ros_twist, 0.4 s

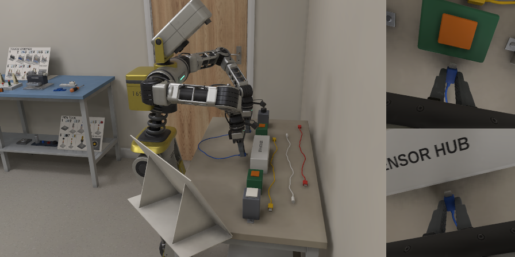R 380 -4 44, 18 0 -98, 0 -100 0, 17. L 382 268 48, 7 0 -100, 0 -100 0, 17. Base. Camera 529 -1581 806, -22 90 -37, 98 22 -4

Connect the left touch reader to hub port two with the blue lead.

right_twist: {linear: {x: 0.030, y: -0.025, z: 0.002}, angular: {x: 0.00, y: 0.00, z: 0.00}}
right_gripper: {position: 0.000}
left_twist: {linear: {x: 0.023, y: 0.020, z: -0.003}, angular: {x: 0.00, y: 0.00, z: 0.00}}
left_gripper: {position: 0.000}
cmd_vel: {linear: {x: 0.000, y: 0.000}, angular: {z: 0.000}}
